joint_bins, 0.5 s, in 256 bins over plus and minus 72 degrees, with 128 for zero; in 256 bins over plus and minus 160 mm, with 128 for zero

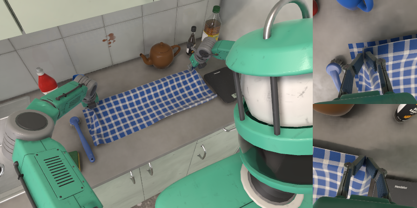R joints 81 28 80 58 76 53 -145, 738 -297 56, 41 1 -91, 3 -100 0, 6. L joints 94 23 54 65 -87 -48 50, 699 261 55, 31 3 -95, 8 -100 0, 5. Torso joints 470. Base. Camera 12 226 884, 55 -24 -80, -40 -92 0

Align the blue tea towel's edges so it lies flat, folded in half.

129 129 128 129 128 129 128 0 129 129 128 129 129 128 129 0 128 128 128 128
